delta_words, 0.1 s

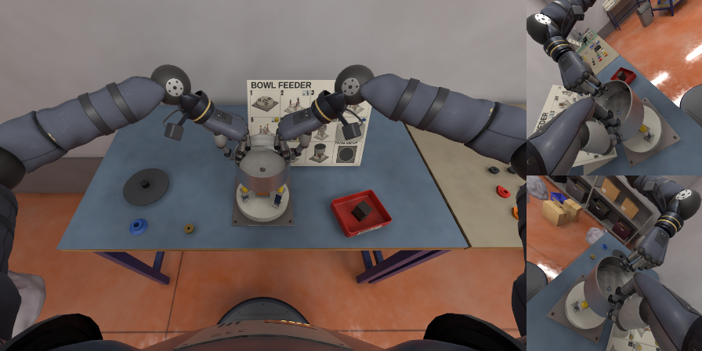R 71 449 378, -1 100 0, -100 -1 0, 0, tips 15 39 124, 24 52 126, 6 53 125, -10 43 56, -22 42 51. L -74 449 377, 0 100 0, -100 0 -1, 0, tips 16 -39 124, 25 -53 126, 6 -53 126, -10 -43 55, -22 -42 51. Base. Head 0 55. Camera 679, 0 82 57, 100 0 0

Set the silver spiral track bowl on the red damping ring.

R right 1 down 6 near 1 tipaway 0t501519492i496487495m500492496r500500500l501499501 L down 6 near 1 tipaway 0t503480492i496513495m499510495r500500500l501501501 B500500500
